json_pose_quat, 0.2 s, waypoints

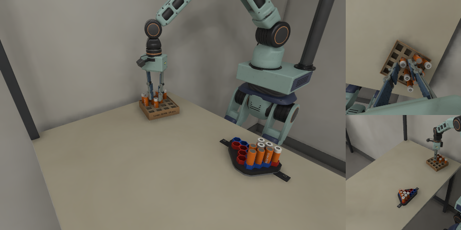R 519 -227 88, 0 0 -100, 52 -85 0, 32. Base. Camera 978 472 462, -54 -68 -50, -78 62 0
{"arm": {"position": [0.519, -0.227, 0.088], "rotation": [0.002, 0.963, 0.270, 0.001], "gripper": 0.032}, "base": [0.000, 0.000, 0.000]}

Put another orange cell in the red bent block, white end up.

{"arm": {"rotation": [0.002, 0.963, 0.270, 0.000], "gripper": 0.011}}
